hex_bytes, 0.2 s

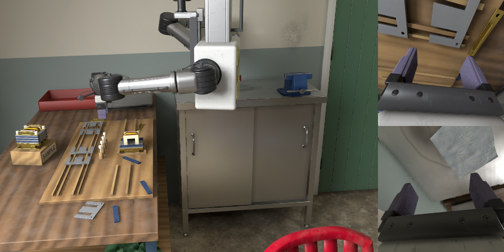R 176 420 2413, 0 100 0, -16 0 -99, 94. L -442 626 1905, 0 100 0, -11 0 99, 78. Base. Camera 703, -1 35 94, 100 2 0

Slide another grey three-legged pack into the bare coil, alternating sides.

80080080080080080000081283D8768087ED8382AC800800800
